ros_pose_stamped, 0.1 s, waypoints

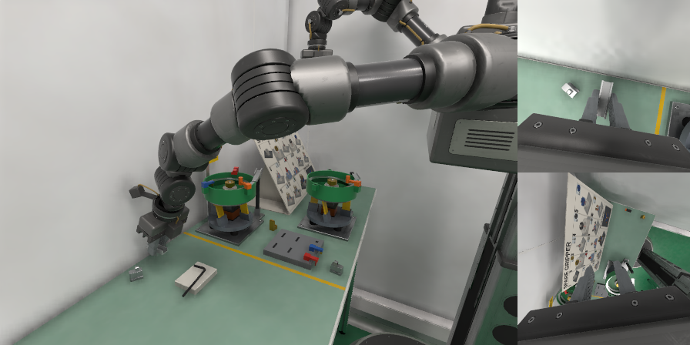R 532 -180 442, 0 0 -100, -87 -50 0, 36. L 683 481 48, 41 1 -91, 1 -100 0, 18. Base. Camera 179 844 442, 47 -82 -32, -86 -51 1
right_pose: {position: {x: 0.5322, y: -0.1802, z: 0.4420}, orientation: {x: 0.866, y: -0.500, z: -0.001, w: 0.001}}
right_gripper: {position: 0.0359}
left_pose: {position: {x: 0.6833, y: 0.4813, z: 0.0477}, orientation: {x: -0.978, y: -0.007, z: -0.210, w: 0.003}}
left_gripper: {position: 0.0184}
base: {forward: 0.0000, left: 0.0000, turn_left: 0.000}

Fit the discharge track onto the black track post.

right_pose: {position: {x: 0.5316, y: -0.1805, z: 0.4423}, orientation: {x: 0.869, y: -0.495, z: -0.002, w: 0.001}}
left_pose: {position: {x: 0.6726, y: 0.4666, z: 0.1035}, orientation: {x: -0.978, y: -0.009, z: -0.208, w: 0.003}}
left_gripper: {position: 0.0000}
base: {forward: -0.0008, left: 0.0000, turn_left: 0.000}
